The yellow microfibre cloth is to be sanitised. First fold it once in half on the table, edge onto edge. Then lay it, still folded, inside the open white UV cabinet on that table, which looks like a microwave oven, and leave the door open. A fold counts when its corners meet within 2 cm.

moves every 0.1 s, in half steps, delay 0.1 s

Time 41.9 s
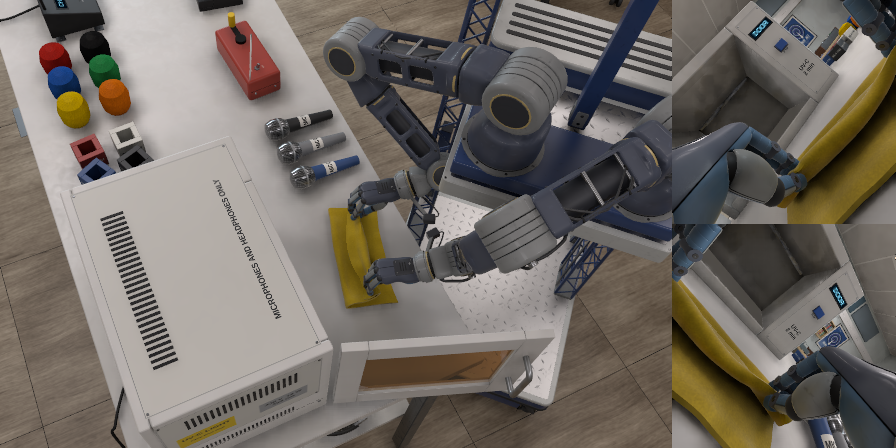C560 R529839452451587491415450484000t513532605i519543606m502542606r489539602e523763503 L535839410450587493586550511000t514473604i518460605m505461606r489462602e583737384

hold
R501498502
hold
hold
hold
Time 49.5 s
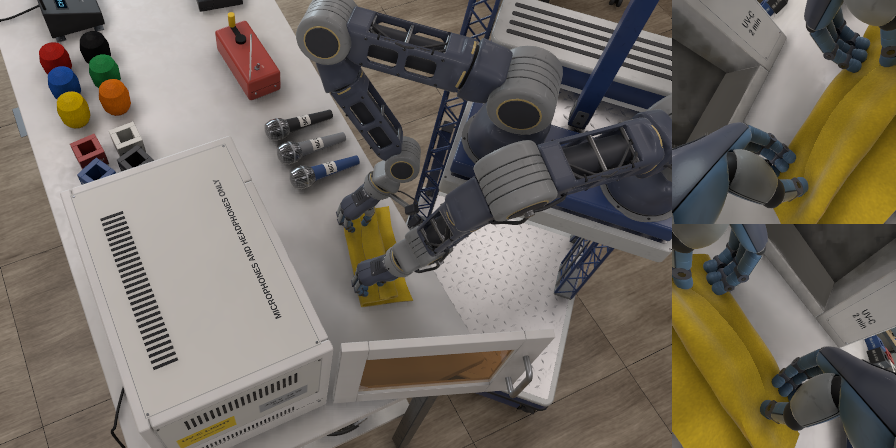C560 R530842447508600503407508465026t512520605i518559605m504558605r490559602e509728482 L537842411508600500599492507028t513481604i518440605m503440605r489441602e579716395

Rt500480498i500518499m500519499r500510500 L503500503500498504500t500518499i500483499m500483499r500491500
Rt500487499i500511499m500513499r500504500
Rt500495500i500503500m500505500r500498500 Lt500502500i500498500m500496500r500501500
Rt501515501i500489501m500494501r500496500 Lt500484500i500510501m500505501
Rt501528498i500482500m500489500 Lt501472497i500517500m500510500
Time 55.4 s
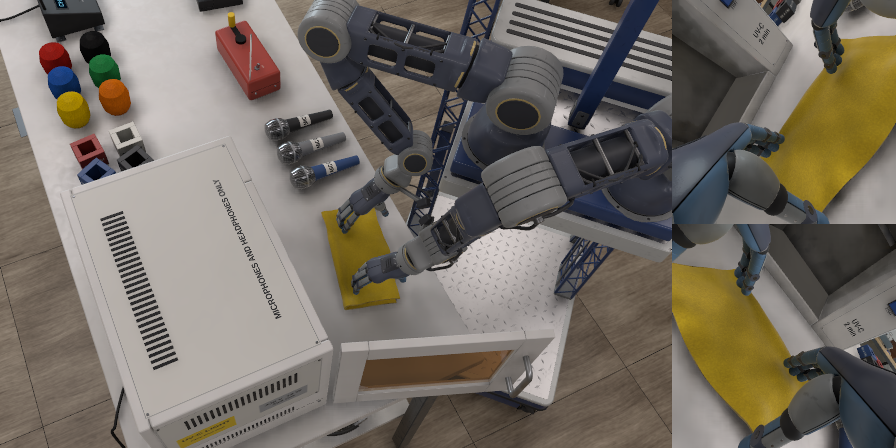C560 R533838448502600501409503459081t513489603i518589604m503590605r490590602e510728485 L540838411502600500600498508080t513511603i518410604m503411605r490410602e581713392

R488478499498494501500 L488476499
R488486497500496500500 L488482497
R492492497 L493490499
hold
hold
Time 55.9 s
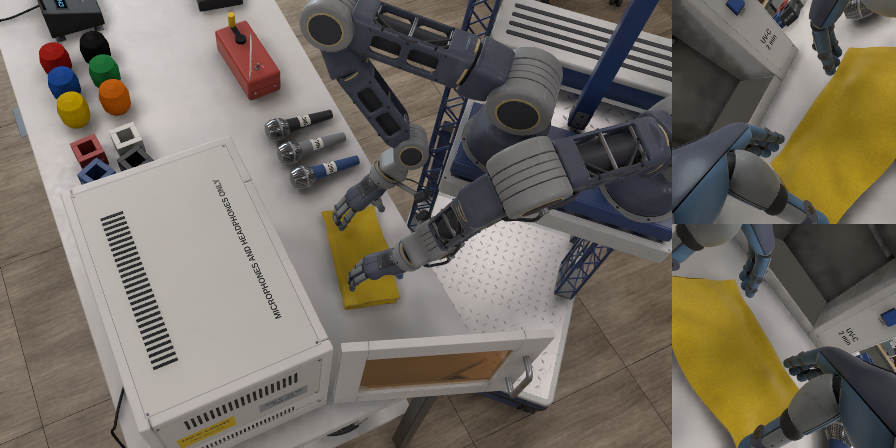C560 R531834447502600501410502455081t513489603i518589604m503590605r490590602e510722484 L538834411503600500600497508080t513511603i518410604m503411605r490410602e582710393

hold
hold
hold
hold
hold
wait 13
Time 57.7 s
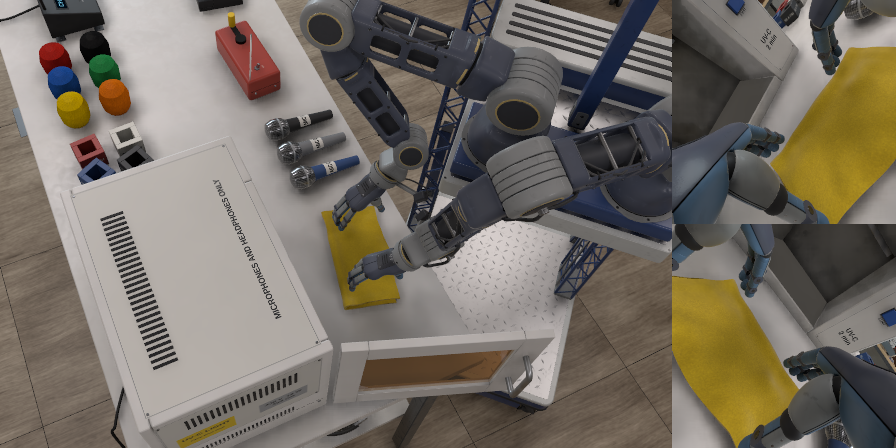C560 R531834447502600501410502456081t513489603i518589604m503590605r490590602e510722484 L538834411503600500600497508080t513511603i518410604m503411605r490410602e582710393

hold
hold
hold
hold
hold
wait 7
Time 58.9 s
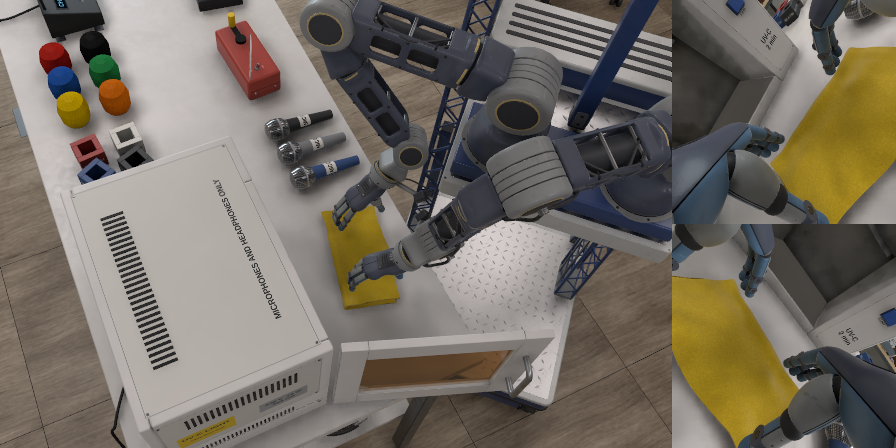C560 R531834447502600501410502456081t513489603i518589604m503590605r490590602e510722484 L538834411503600500600497508080t513511603i518410604m503411605r490410602e582710393

hold
hold
hold
hold
hold
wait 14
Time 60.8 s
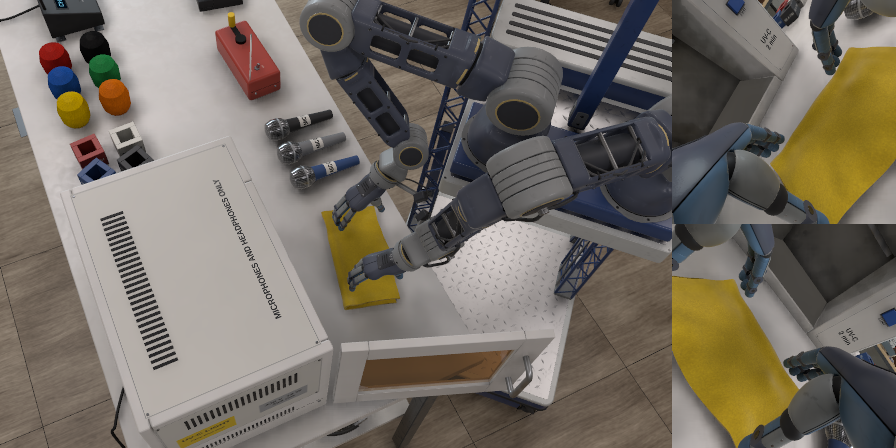C560 R531834447502600501410502456081t513489603i518589604m503590605r490590602e510722484 L538834411503600500600497508080t513511603i518410604m503411605r490410602e582710393

hold
hold
hold
hold
hold
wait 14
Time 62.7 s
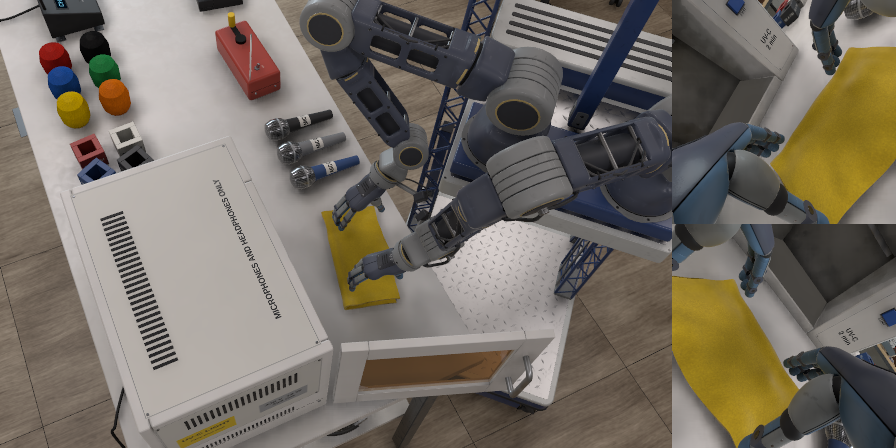C560 R531834447502600501410502456081t513489603i518589604m503590605r490590602e510722484 L538834411503600500600497508080t513511603i518410604m503411605r490410602e582710393

hold
hold
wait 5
R497496503497494503500t500504501i500497501m500498500r500497500
R494494505494488505500t500517501i500484501m500488500r500487500
R494492507492486506500m500488500
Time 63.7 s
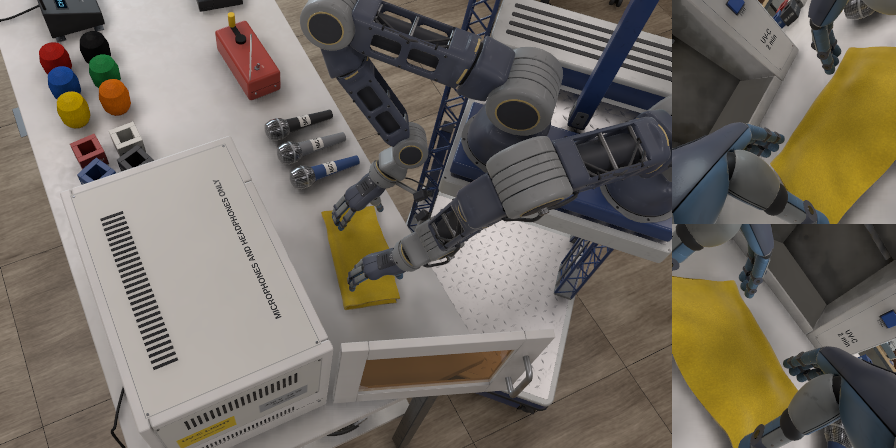C560 R530834448500600499412500452077t513495604i518584605m503586605r490585602e511721486 L538834411503600500600497508080t513511603i518410604m503411605r490410602e582710393

R495490509490484507500t500512500i500488500m500488500r500488500
R493492510489482509500m500488500r500489500
R491494510487480510500t499506500i500495500m500495500r500495500
R490494513487478510500i500495500m500495500r500495500
R489494516485476511500t500504500i500498500m500499500
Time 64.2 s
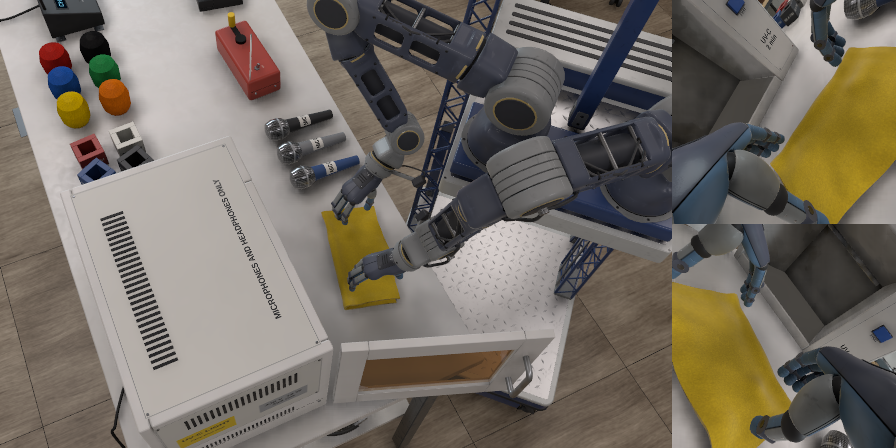C560 R527832449493599488422487438048t512510604i518569605m503571605r490571602e515719494 L538834411503600500600497508080t513511603i518410604m503411605r490410602e582710393

R489496516483474512500t501511499i500495500m500496500
R489496516483472512500t500503500i500497500m500499500
R490498517482470514500t500498500i500499500m500498500
R491500519482470514500
R494504520482472513500i500502500
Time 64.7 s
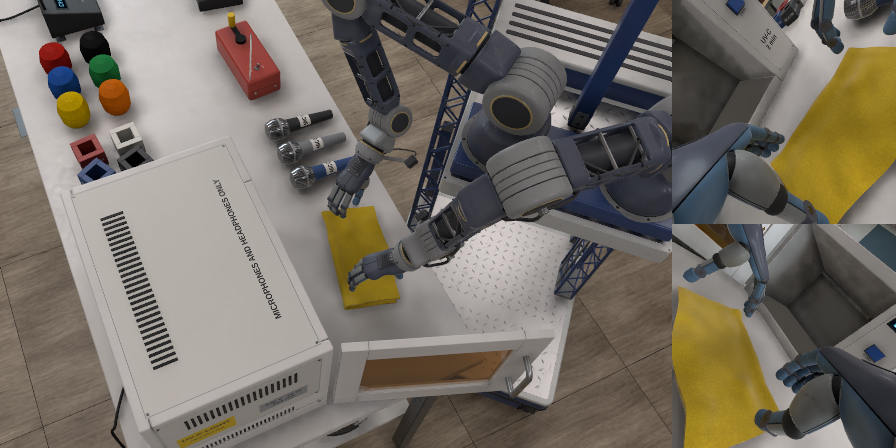C560 R523832453487595471443469424042t513513604i518567605m503568605r490568602e520720503 L538834411503600500600497508080t513511603i518410604m503411605r490410602e582710393

R494506520483472512500i500501500
R496508520483472512500
R495506518483474512500
R497508517485478511500
R498508516489480509500
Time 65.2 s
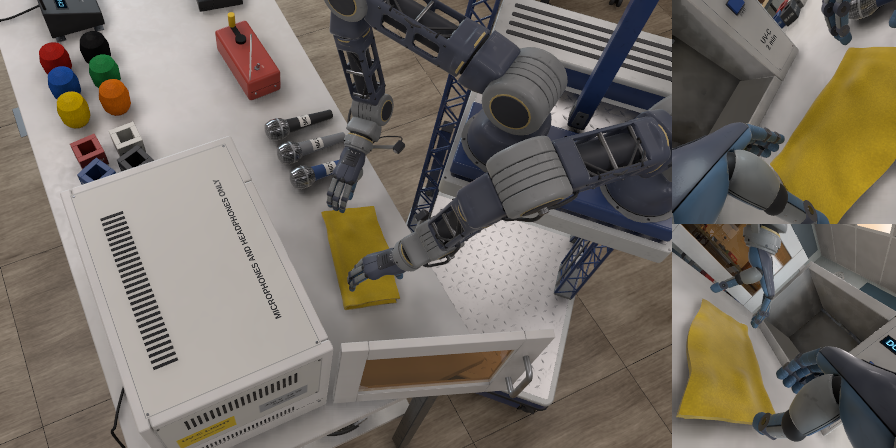C560 R522834457486588454467452419044t513511604i518567605m503568605r490568602e521726506 L538834411503600500600497508080t513511603i518410604m503411605r490410602e582710393

R500508515489482509500
R499506513491482509500
R501506513492484506500
R500504511492488506500
R501502508495492504500
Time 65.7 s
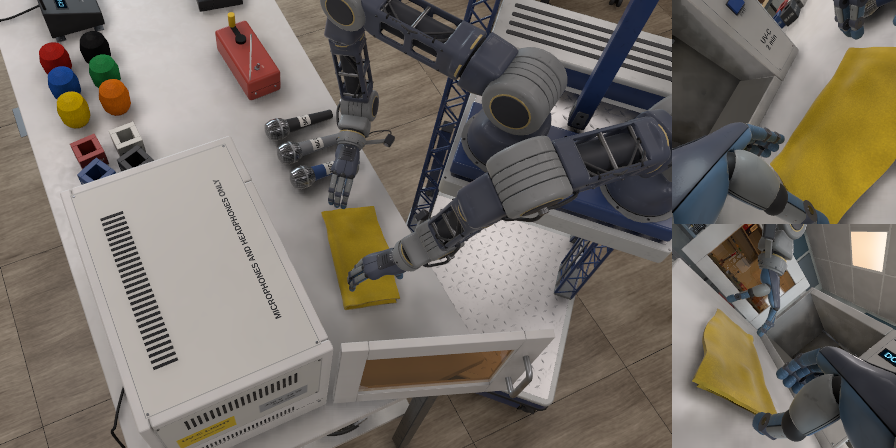C560 R521836460488582445482443420044t513511604i518567605m503568605r490568602e520732506 L538834411503600500600497508080t513511603i518410604m503411605r490410602e582710393

hold
R501498502500500500500
hold
hold
hold
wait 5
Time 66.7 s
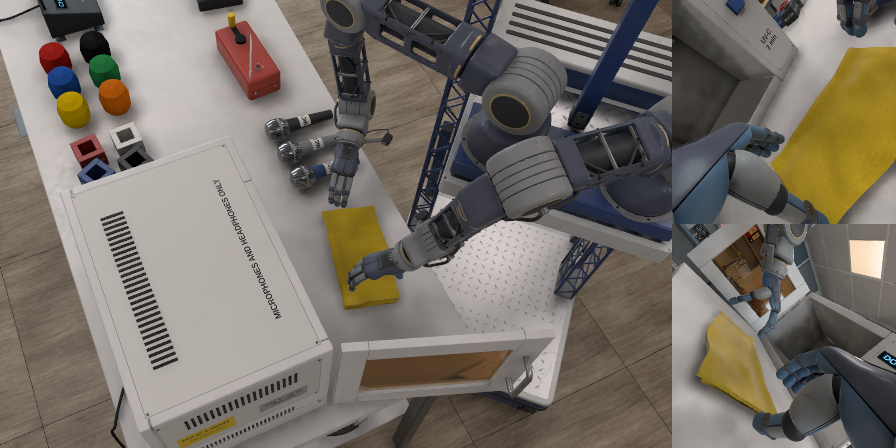C560 R521836461489582444484443420044t513511604i518567605m503568605r490568602e520732506 L538834411503600500600497508080t513511603i518410604m503411605r490410602e582710393

hold
hold
hold
hold
hold
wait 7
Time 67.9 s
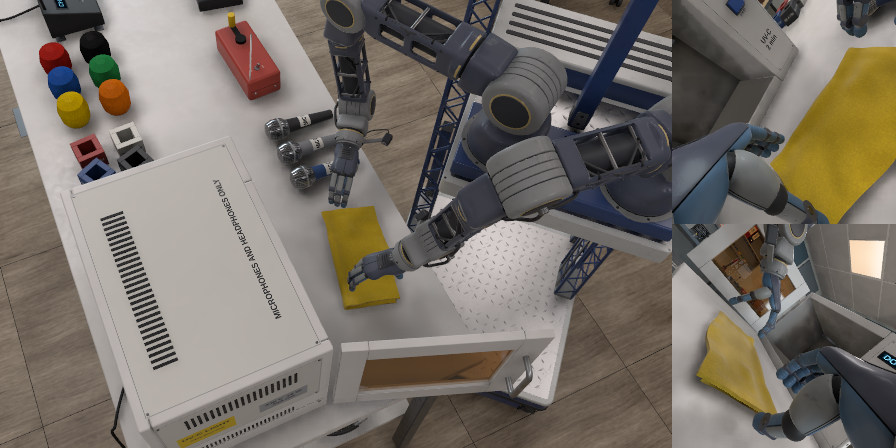C560 R521836461489582444484443420044t513511604i518567605m503568605r490568602e520732506 L538834411503600500600497508080t513511603i518410604m503411605r490410602e582710393

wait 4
R503496497503506497500t500503500i500498500m500499500r500497500 Lt500484501i499516501m500512500r500513500
R502492495506514495500t501511499i500494499m500496499
R501490493508518494500t500505500i500497500m500498500 L500500500t500486501i500514501m500511500r500512500
R501492493507520492500t501513498i500493499m500495499e509480511 L497500499t500489500i500512500m500512500r500512500
R500492491509520491500t499496500i500501500m500499500 L497502499499498503500t500490500i500505500m500512500r500512500
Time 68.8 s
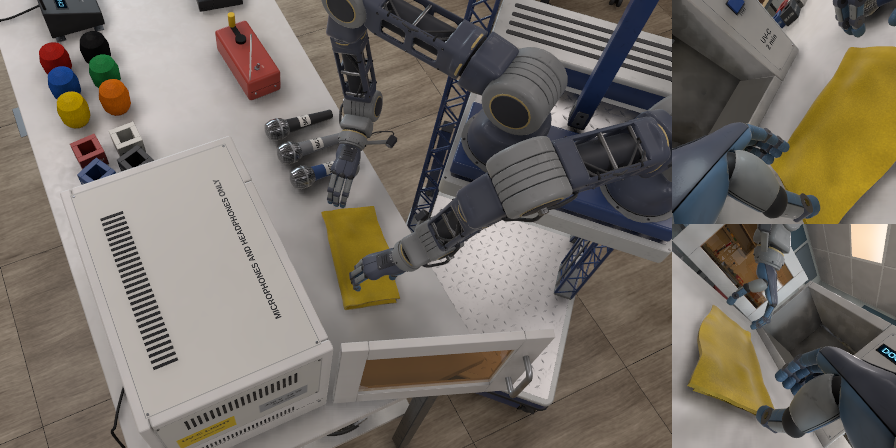C560 R521835459486585450471448419031t513519604i518563605m503564605r490566602e521729507 L538834411503600500600497508053t513493605i518429606m503425605r490426602e582710393

R500492491509522491500 L497500499499496503500t500497500i500504500m500510500r500505500
R500492489511526491500 L497500497t500497500i500503500r500505500
R499494487513528490500 L493500494500496500500i500502500m500500499
R498494486515530489500 L493502494t500489498i500507499m500502499
R498496486514532487500 L493502494499496503500t500497500i500503500m500502500r500501500
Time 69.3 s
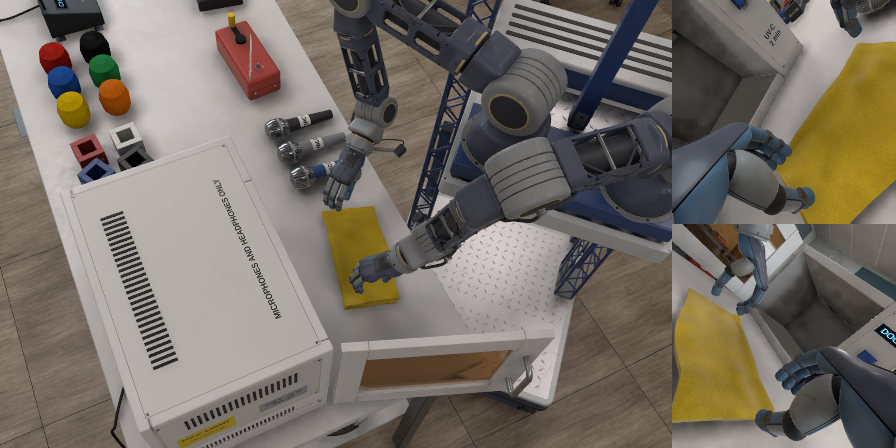C560 R520834456484592464448461424037t512514604i518564605m503564605r490566602e522723508 L536835410502600500599498511038t513485605i517435605m504434605r490435602e581711393

R500498485514532487500 L493500494499494503500t501490498i500507499m500505500
R501500487514532487500 L491500495499494503500t500504500i500498500m500500501
R499500487514532487500 L491502495501496502500m500499500
R499500487516532486500 L491504495500496500500
R500504489514532487500 L491504495500494500500
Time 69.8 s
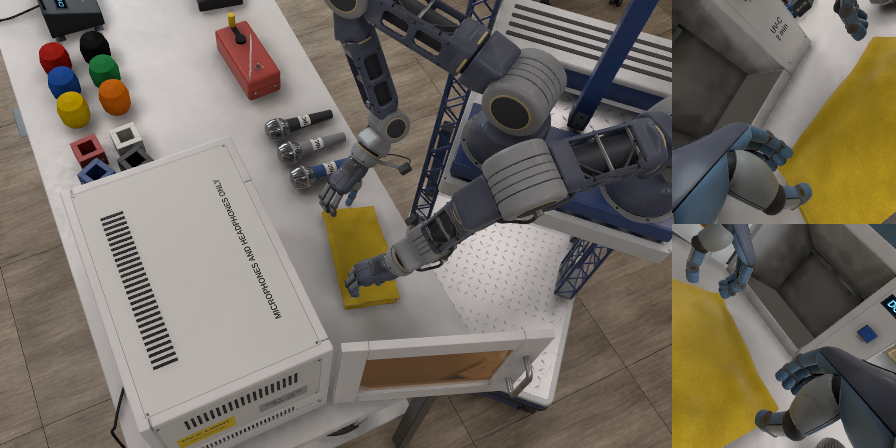C560 R519834453488597481423478439037t512514604i518564605m503564605r490566602e519721502 L533836408500600500599500516036t513485604i517436605m504436605r490435602e581713394

R500506491513530490500 L494502496499494503500
R499506492513526490500 L494502496499496503500
R499504492513524490500 L494502496
R501506493511522491500e485504472 L495500498500496500500
R502506495510520493500e488508477 L497500497
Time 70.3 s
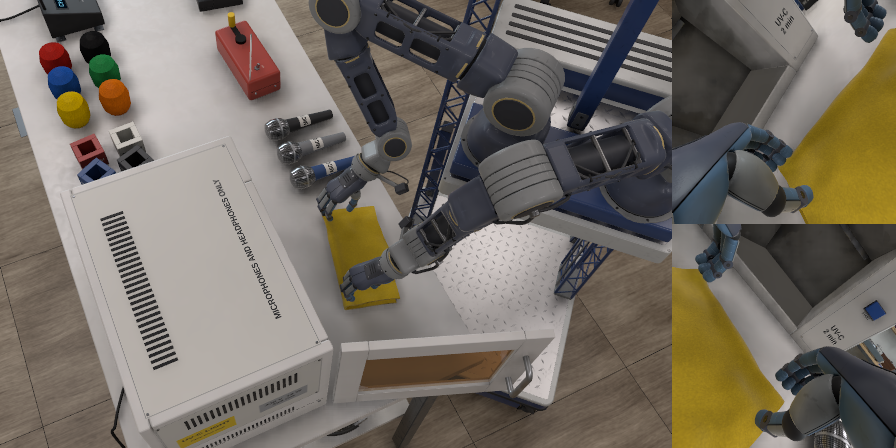C560 R519836451495600494410493458037t512514604i518564605m503564605r490566602e514722493 L531837406499600500598501520037t513486604i517436605m504436605r490435602e580714395

R499506498508518494500e487506475 L497500499499498503500
R501506497506516495500 L498504496499498503500
R501514497503510497500 L500512500
R502522499 L503520501
R501520502 L503518501
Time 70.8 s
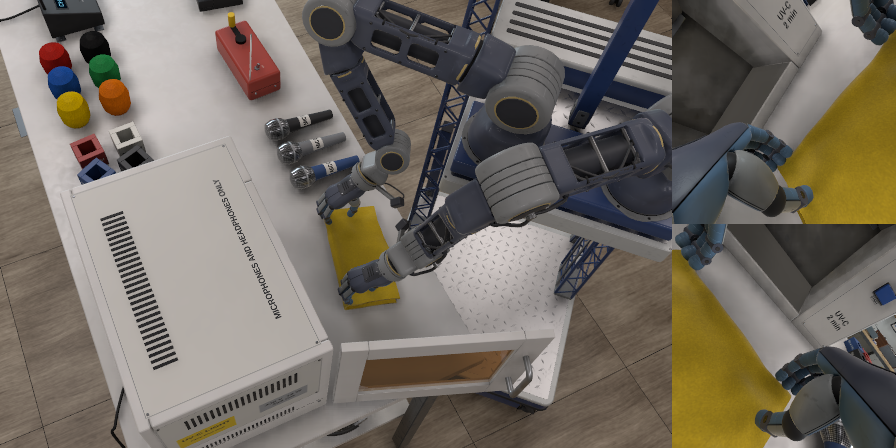C560 R519840450498600499405498468037t512514604i518564605m503564605r490566602e511725489 L530840406498600499598502521037t513486604i517436605m504436605r490435602e579717394

R501516502 L503516501
R501510502 L503510501
R503506501 L503506501
Ri500501501m500501501
Rt501500501 Lt500500501
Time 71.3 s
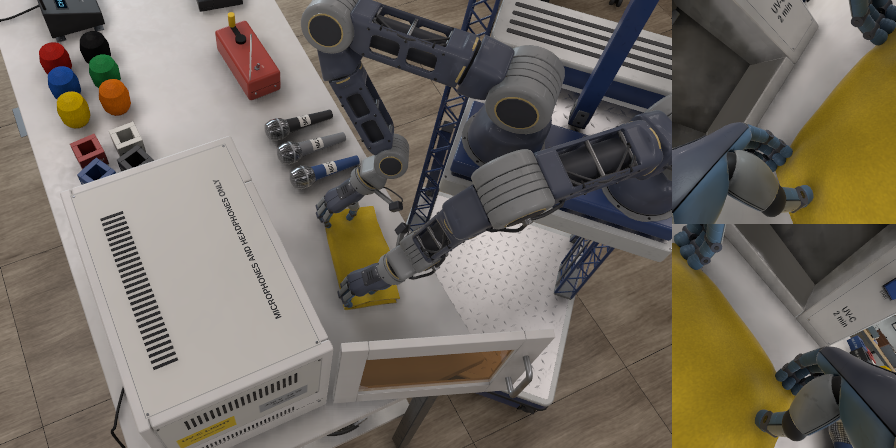C560 R519843450498600499405498468037t512514604i518564605m504564605r490566602e511728488 L530843406498600499598502521037t513486604i517436605m504436605r490435602e579720394

hold
Li500499501m500499501
Rt501505500i500494500m500495500r500495500 Lt500495500i500504500m500504500r500505500
Lt500494500
Rt500505500i500494500m500495500r500495500 L502502504i500506500m500505500r500505500
Rt500505500i500494500m500495500r500495500 Lt500495500i500505500m500505500r500505500
Rt500505500i500494500m500495500r500495500 Lt500495500i500505500m500504500r500505500
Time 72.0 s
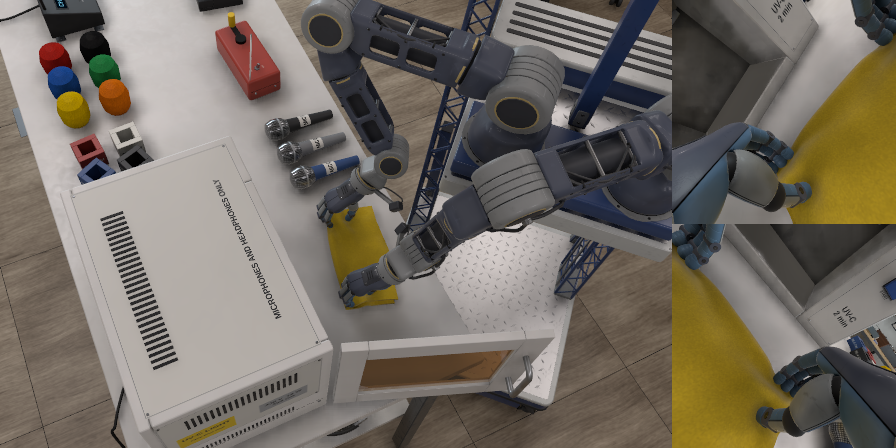C560 R519843450498600499405498468028t513518605i518558606m504559605r490561602e511728488 L530843406498600499598502521028t512481605i517440605m504440605r490440602e578720394

Rt500505500i500493500m500495500r500495500 Lt500495500i500505500m500505500r500505500
Rt500505500i500493500m500495500r500495500 Lt500494500i500505500m500504500r500505500
Rt500505500i500493500m500495500r500495500 Lt500494500i500505500m500504501r500505500
Rt500506499i500492499m500495500r500495500 Lt500494500i500506500m500504501r500505500
Rt500506499i500492499m500495500r500495500 Lt500493499i500506500m500505500r500505500
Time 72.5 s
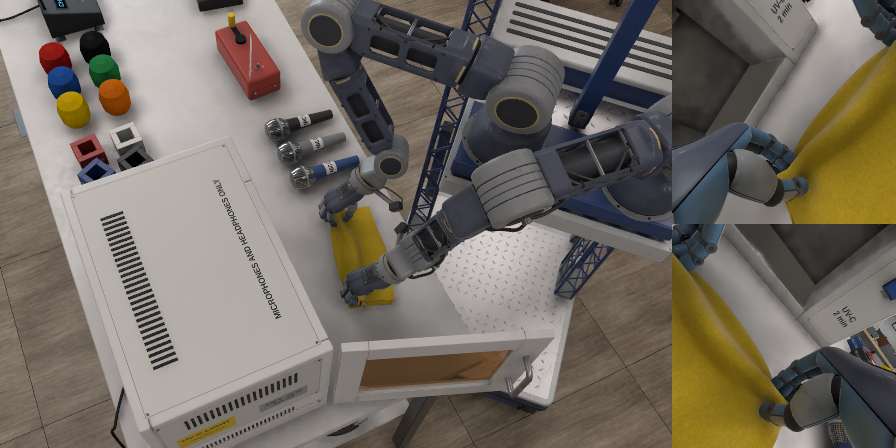C560 R519842450498600499405498468014t513524605i518549606m504552605r490553602e511728488 L530842406498600499598502521015t512475605i518447606m504447605r490448602e578720394

Rt500506500i500492499m500495500r500495500 Lt500493499i500506499m500506499r500505500
Rt500506500i500493499m500495500r500495500 L504502500t500493499i500507499m500506499r500505500
Rt500501500i500497499m500495500r500495500 Lt500496500i500507500m500505500r500505500
Rt500501499m500494499r500495500 Lt500498500m500505500r500505500
Rm500494499r500494500 Lt500498499i500509498m500506500r500506500
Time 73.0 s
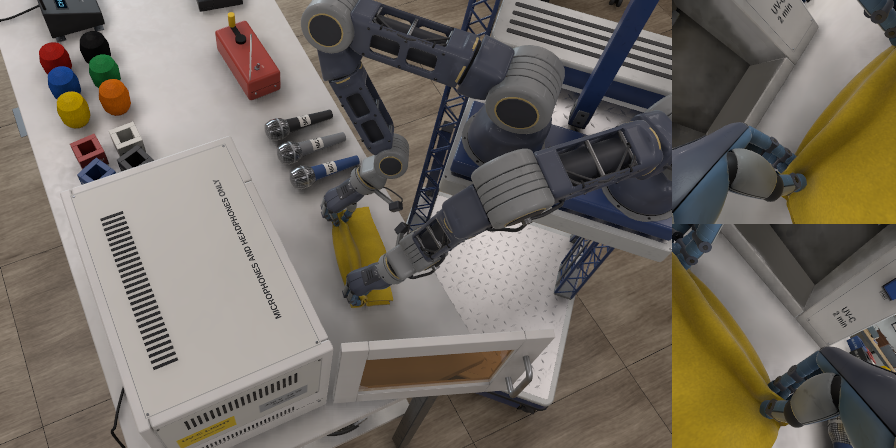C560 R519842450498600499405498468008t513524606i518543606m504546606r490546602e511728488 L530842406498600499598502521008t513473606i518452607m504452606r490455603e578720394

Rm500494499r500494500 Li500509497m500507499r500506500
Rm500494499r500495499 Li500504499m500507499
Rt500509499i499496499m500499499 Lt500493499i499504499m500503499
Rt501515497i499493498m500498498 Lt500487497i499506498m500502498r500501499
Rt502522494i499489496m500496497r500499500 L505502502t501479494i498511496m500504497
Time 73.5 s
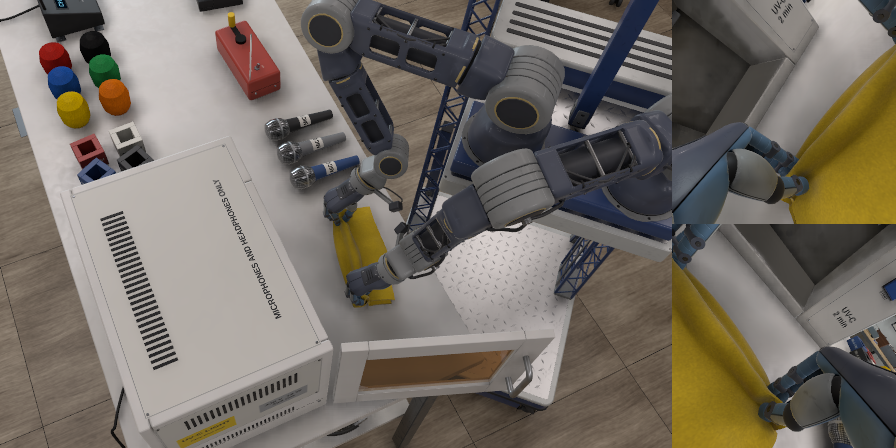C560 R519842450498600499405498468007t513523606i518542605m504543606r490539602e511727488 L530842406498600499598502521006t513475606i518456606m503456606r489461603e578720394

R503500501t503527490i498485493m500493496 L505500502t502472490i498515494m501507496
Lt503472489i498515493m501508496
Rt502526490m501492496 Li499515493
Rt502526490 Lt502472489i497515493
Ri497485493 Lm500509496
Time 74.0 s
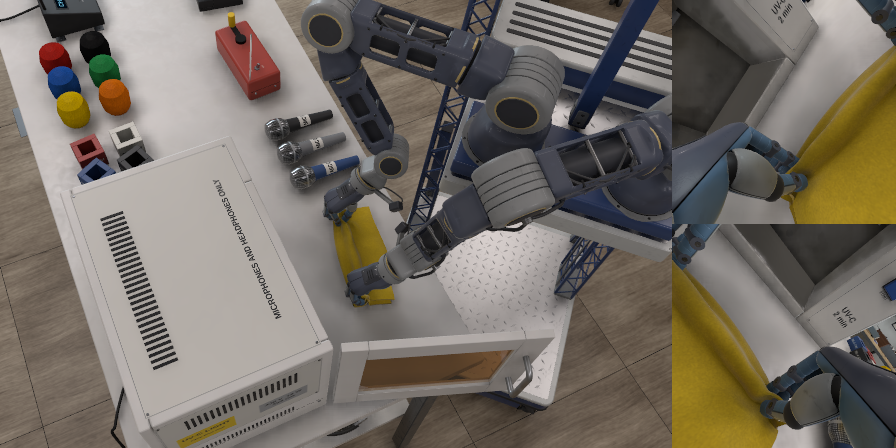C560 R519842450498600499405498468004t513525605i519541605m504543605r490539602e511727488 L530842406498600499598502521004t513473606i518456606m504456606r489461602e579719394

Rt502526490
Ri497485493
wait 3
R503498501 L504498498
R503494501 L503494497
R502490499 L500490496
R501486497 L500486496
R501484497 L500482496
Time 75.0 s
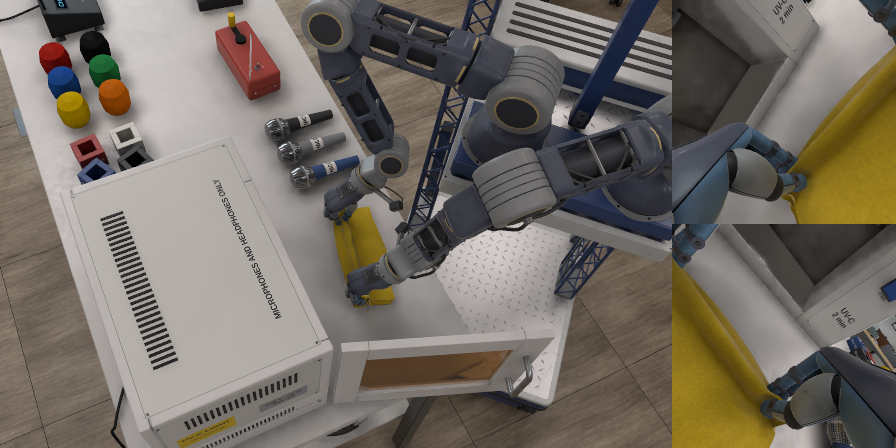C560 R519841449498600499405498468004t513525605i518541605m504542606r490539602e511726488 L530841405498600499598502521003t513473606i518456606m503457606r489461602e579718394

R500482496 L498478495
R500478491501500502500 L497476493499498503500e509484491
R498476490500498504500 L500474489
R496472486499498507500 L501470487499496507500
R494468483495498509500e502486499 L499468487498496510500
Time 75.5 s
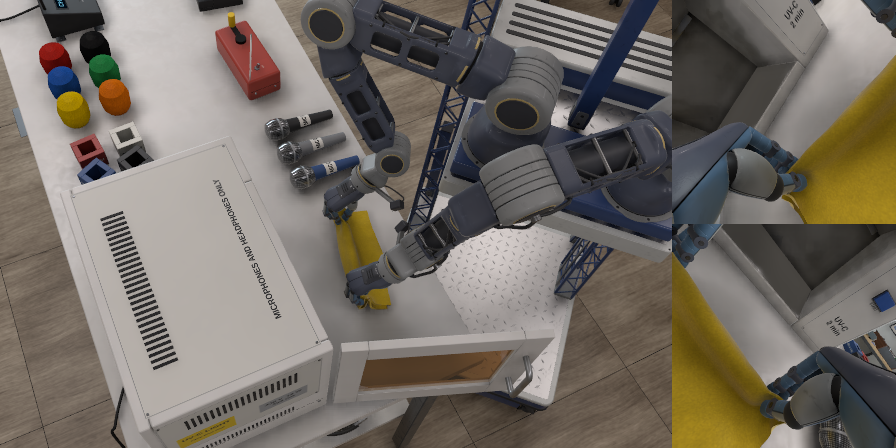C560 R518836447496600499406496467004t513525605i518541605m504543606r490539602e511721485 L529835403497600499597503522003t513473606i518456606m503457606r489461602e581713392

R491468475495496513500e500492500 L498470481497494512500
R488466473494496516500 L498470477497494517500
R484466465493496518500 L498470470494492520500
R481466462491494524500 L493466466493490523500
R475470459490492526500 L490466463492490526500
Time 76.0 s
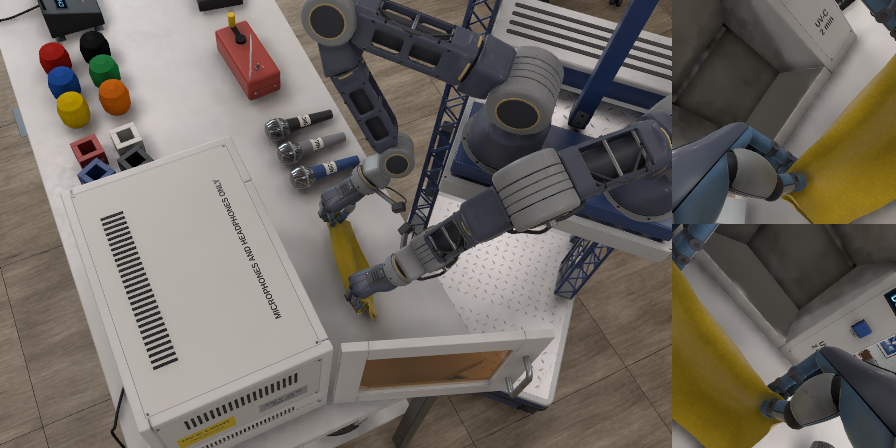C560 R514827439483598494408481465004t513525605i518541605m504543606r490539602e510720484 L528827396483598494594518528003t512472605i518456606m503456606r489461602e585710387

R470472452490492526500 L487468460491490528500
R464474448489494525500e493518484 L481472458490488526500
R461476447489494525500 L476476456492488526500
R460476450488494523500 L471480456491490524500
R459478453489494520500 L470484457491492519500
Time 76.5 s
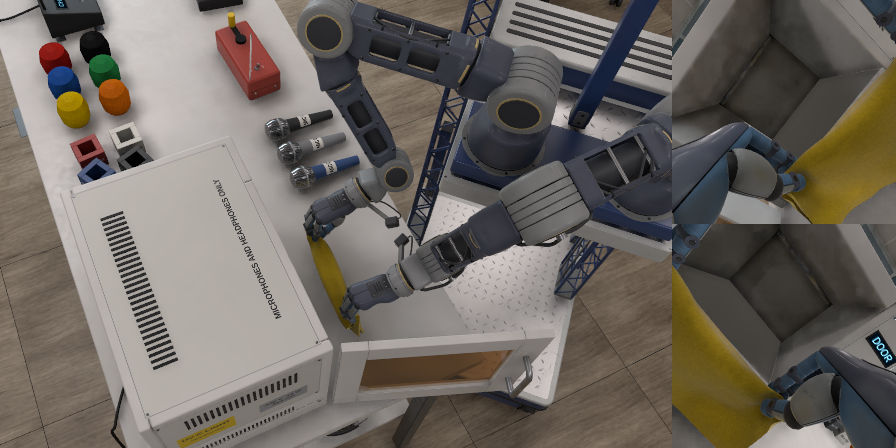C560 R504820425462591483417458462004t513526605i518542605m504543606r490539602e508724478 L521820384461591484584542535003t512472605i518456606m503456607r489461602e587713382

R456484456494496516500 L467486460493494514500
R454488457494496511500 L463490462494496511500
R457488462496498506500e498494481 L459490462497496508500
R460488465497500503500e499492483 L460490463498498505500
R463490471499500503500e499490483 L463492471
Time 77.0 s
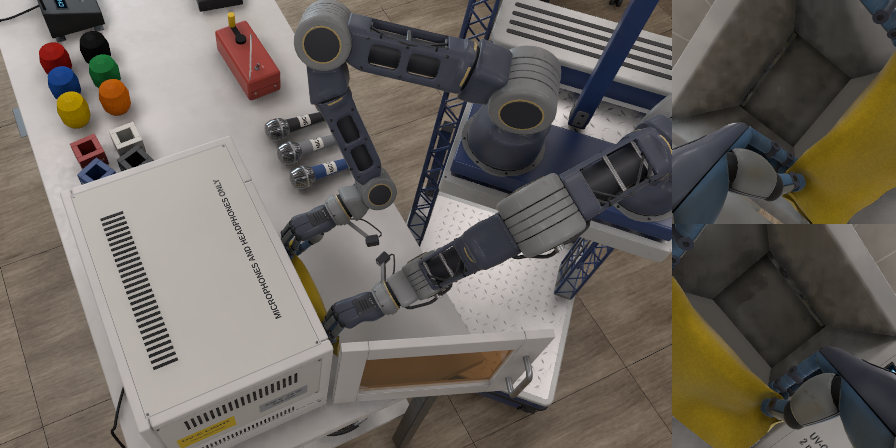C560 R491817413453585477423448463003t513526605i518542605m504543606r490539602e507723472 L511817373453585478577552536003t511472605i518456606m503456607r489461602e587718381

R463492475e497490484 L469494479
R467496480e498492486 L471494484
R473498484e499496487 L472494486
R477500488e499498492 L476500491
R479496492e499496494 L480496494
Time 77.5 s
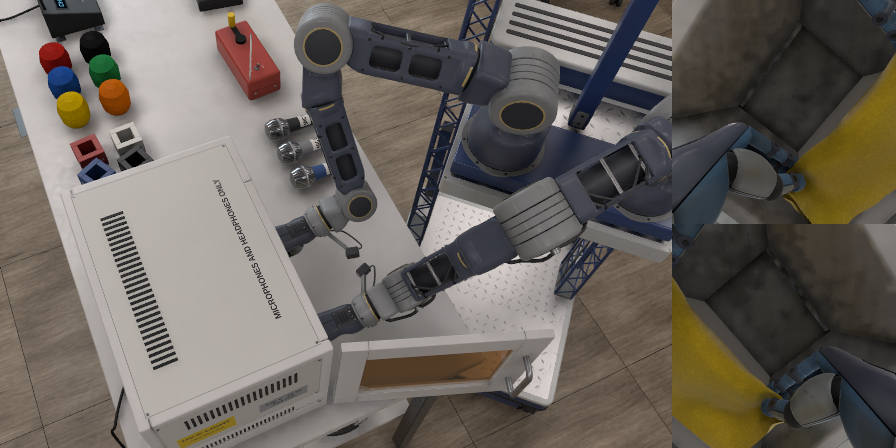C560 R482816407452585477424447463003t513526605i518542605m504543606r490539602e507721469 L502816367452585477577553536003t511471605i518456606m503456607r489461602e586720382

R484500494e499500494 L484500494
R489500494e500502496 L486500493
R494496496
hold
L503496501
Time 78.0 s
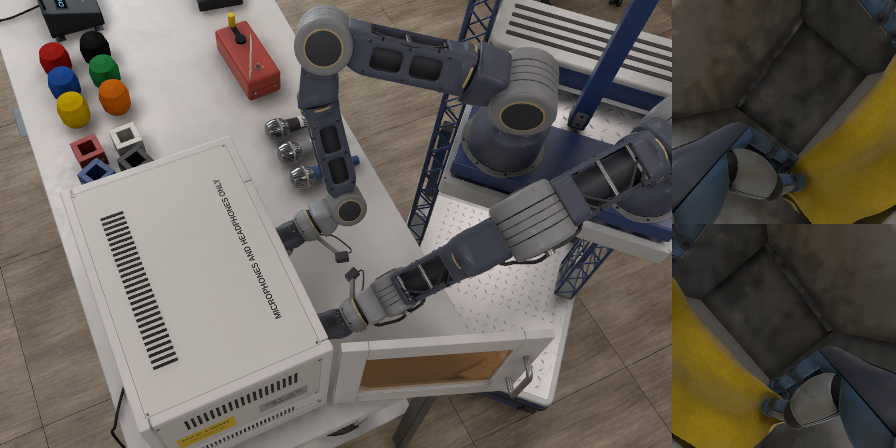C560 R478816405452585477424447463003t513526605i518542605m504543606r490539602e507721468 L498816366452585477577553536003t511471605i518456606m503456607r489461602e585722382

hold
hold
hold
hold
hold
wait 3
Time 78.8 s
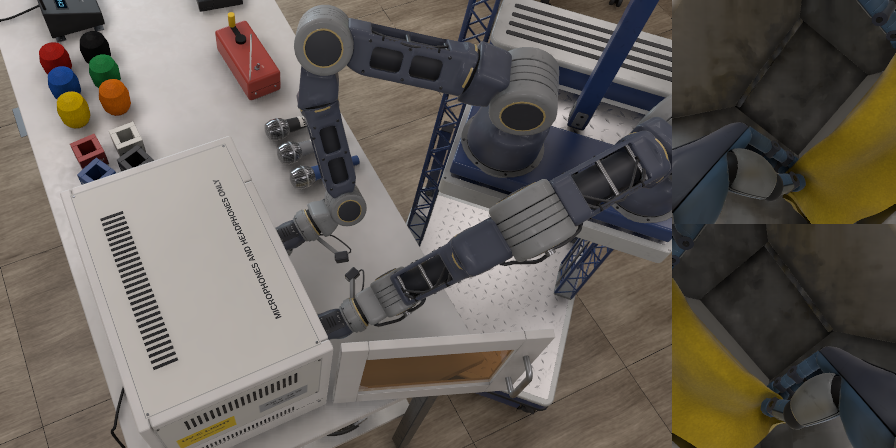C560 R478816405452585477424447463003t513526605i518542605m504543606r490539602e507721468 L498816366452585477577553536003t511471605i518456606m503456607r489461602e585722382

hold
hold
Re501500502 Le502502499
Re503500501 Le504502498
R501496502e503498503 L501496502e504502498
Re503498503 Le504500500
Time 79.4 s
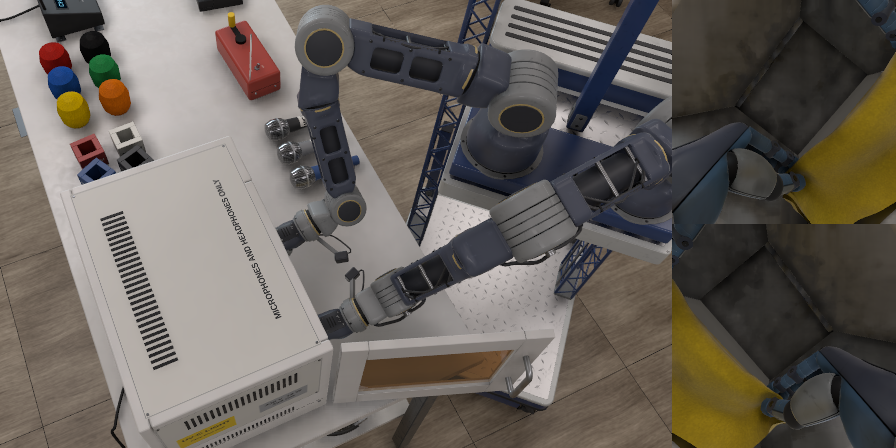C560 R478816405452585477424447463003t513526605i518542605m504543606r490539602e507721468 L498816366452585477577553536003t511471605i518456606m503455607r489461602e586722382

Re505500502 L503496501e504502500
Re507500501 Le505504502
Re508500503 Le505502502
Re508500503 Le505504502
Re510500502 Le507504501
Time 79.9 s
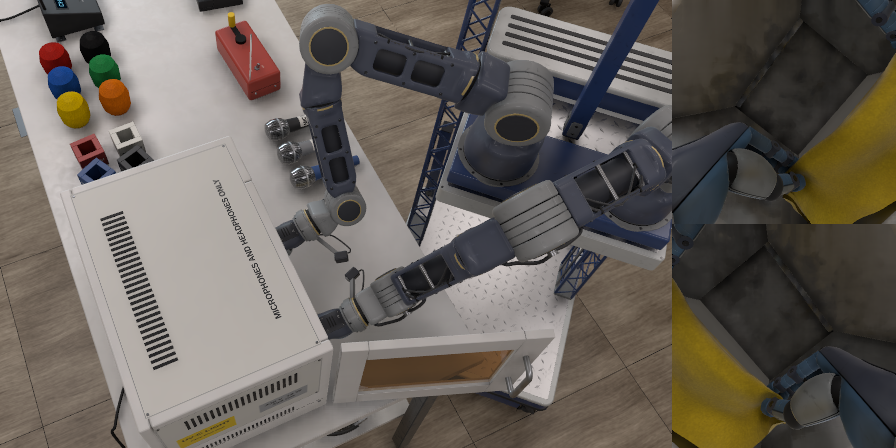C560 R478816405452585477424447463003t513526605i518542605m504543606r490539602e509721469 L498816366452585477577553536003t511471605i518456606m503455607r489461602e587723383

Re512500503 Le508506503
Re514498502 Le509506505
R503496501e516498502 Le511506504
Re517498503 Le511508504
Re519500503 Le511508506
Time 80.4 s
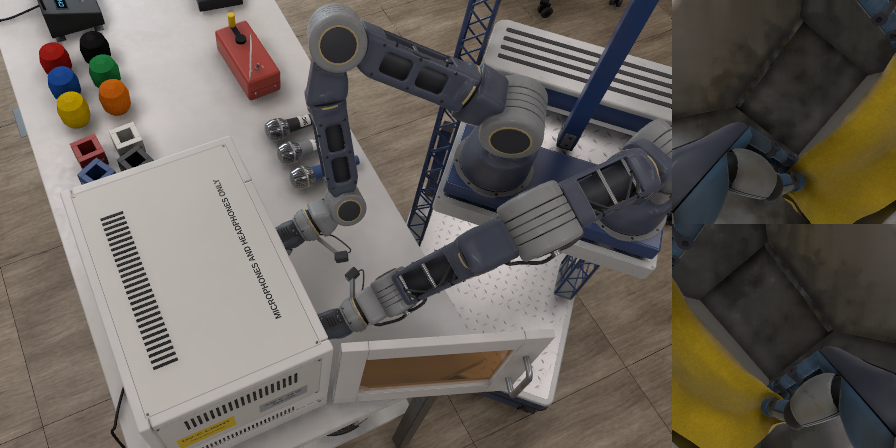C560 R478816406452585477424447463003t513526605i518542605m504543606r490539602e513721470 L498816366452585477577553536003t511471605i518456606m503455607r489461602e589725384

Re521500504 Le511508506
Re523500503 Le512510508
Re525500502 Le512510508
Re527500501 Le512510508
Re527500501 Le514510507
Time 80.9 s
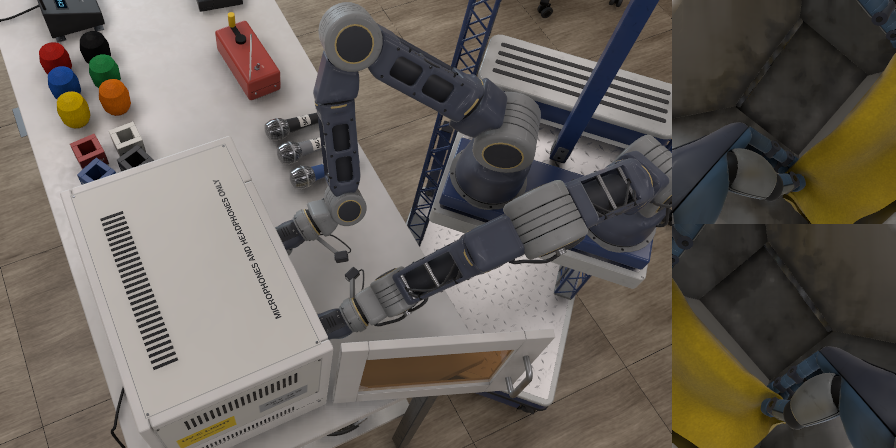C560 R478816405452585477424447463003t513526605i518542605m504543606r490539602e519721470 L498816366452585477577553536003t511471605i518456606m503455607r489461602e593727386

Re529500500 Le513512510
Re530500500 Le513512510
Re530502500 Le513514510
Re530502500 Le513514510
Re532504499 Le514514511
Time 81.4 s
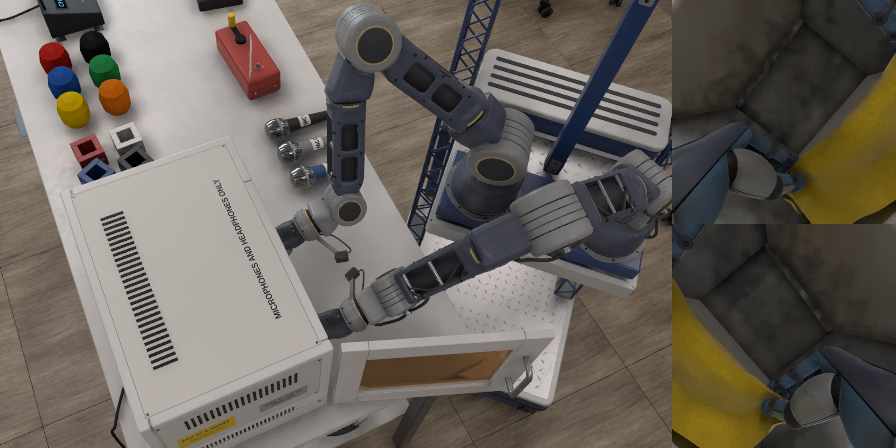C560 R478816405452585477424447463003t513526605i518542605m504543606r490539602e527721470 L498816366452585477577553536003t511471605i518456606m503455607r489461602e596731389

Re535504500 Le514516511
Re537506499 Le514516511
Re536506497 Le514516511
Re536506497 Le514516511
Re536508497 Le514518511
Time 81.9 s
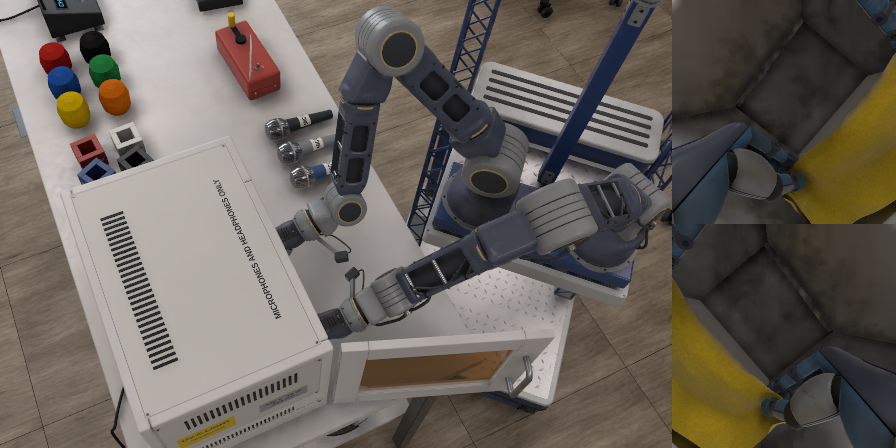C560 R478816406452585477424447463003t513526605i518542605m504543606r490539602e536722470 L498816366452585477577553536003t511471605i518456606m503455607r489461602e600735392

Re538510496 Le514518511
Re538512496 Le514520511
Re533510496 Le512518512
R503498501e527510497 Le509514509
Re523508496 L501498502e508512507
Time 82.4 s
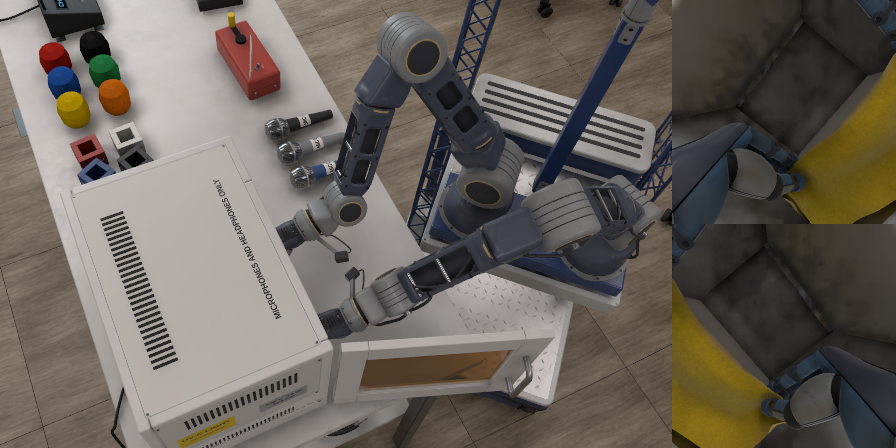C560 R478816405452585477424447463003t513526605i518542605m504543606r490539602e546725469 L498816366452585477577553536003t511471605i518456606m503455607r489461602e604739395

R501500502e518508496 Le505512506
Re516508497 Le505510506
L503498501
Re510504498 Le503506503
hold
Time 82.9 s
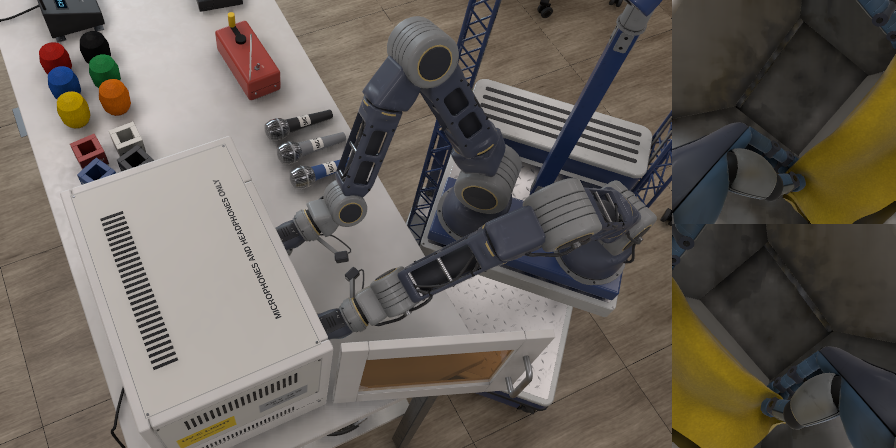C560 R478816405452585477424447463003t513526605i518542605m504543606r490539602e550726468 L498816366452585477577553536003t511471605i518456606m503455607r489461602e605741396

hold
hold
hold
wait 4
R497498499 L496500500
R492498497 L490500498
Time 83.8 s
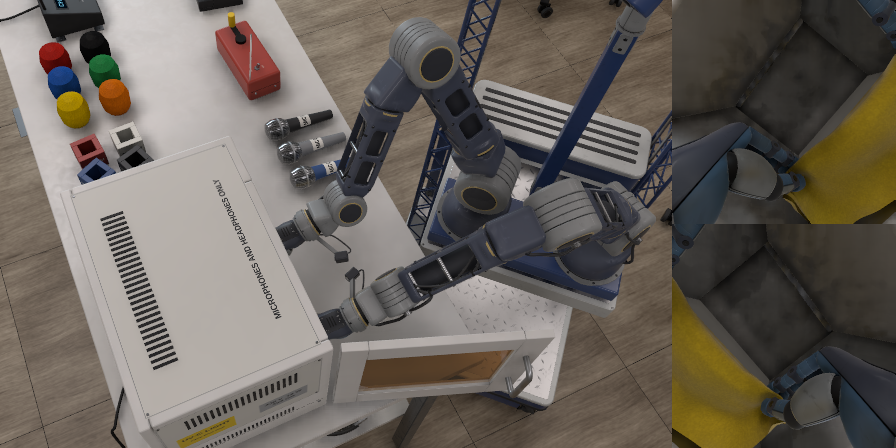C560 R478816405452585477424447463003t513526605i518542605m504543606r490539602e550727468 L498816366452585477577553536003t511471605i518456606m503455607r489461602e605742397

R487500495 L487500495
R487502495 L486500493
R486504493 L483504492500500500500
R484506489500500500500 L481506491
R479510487 L478510490
